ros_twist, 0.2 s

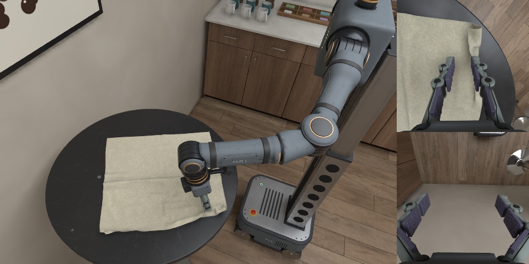R 402 -336 1417, 0 0 -100, 0 100 0, 106. L 333 651 1126, -20 -11 -97, -59 81 3, 29. Camera 223 1088 1908, 22 -65 -73, -93 -38 5

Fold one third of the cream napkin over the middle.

right_twist: {linear: {x: 0.000, y: 0.000, z: 0.000}, angular: {x: 0.00, y: 0.00, z: 0.00}}
right_gripper: {position: 0.106}
left_twist: {linear: {x: -0.045, y: -0.066, z: -0.026}, angular: {x: -0.16, y: 0.25, z: 0.33}}
left_gripper: {position: 0.015}
